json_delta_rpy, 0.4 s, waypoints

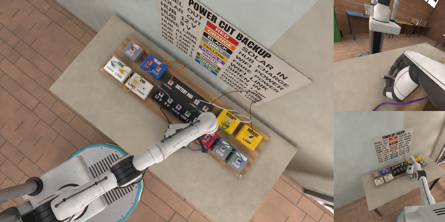R 619 -30 12, -23 -28 -93, -86 51 6, 7, tips 24 46 155, 25 88 157, 9 61 105, -14 57 94, -30 55 84. Base. Camera 592 -3 1277, 7 13 -99, 86 -51 0

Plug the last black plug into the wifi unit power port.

{"arm": {"position": {"x": -2.7, "y": 2.8, "z": -12.2}, "rotation": {"roll": -1.0, "pitch": 0.5, "yaw": 2.3}, "grip": 0.06, "thumb": {"thumb_x": -0.6, "thumb_y": 0.0, "thumb_z": 0.0}, "index": {"index_x": 0.0, "index_y": -0.7, "index_z": -0.2}, "middle": {"middle_x": -0.1, "middle_y": 0.2, "middle_z": 0.3}, "ring": {"ring_x": -0.1, "ring_y": -0.1, "ring_z": 0.0}, "little": {"little_x": 0.3, "little_y": 0.0, "little_z": 0.0}}, "base": {"forward": -0.2, "left": -0.1, "turn_left": 0.0}}
